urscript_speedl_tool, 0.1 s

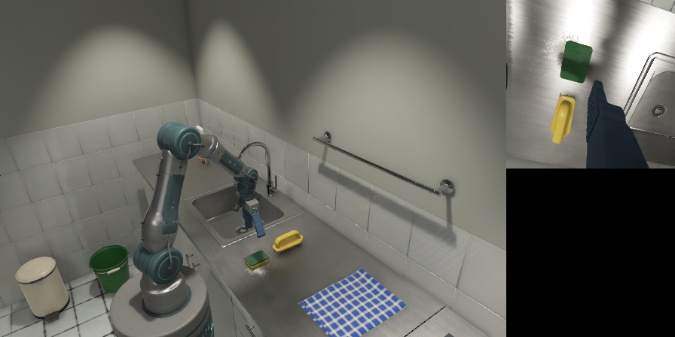R -71 902 1239, -1 100 0, -51 0 86, 90. Camera 1993, -3 45 89, 100 6 0

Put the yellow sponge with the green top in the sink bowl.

speedl(in_tool([-0.015, -0.022, 0.201, -0.01, -0.01, -0.09]), a=5)
rq_move(0)
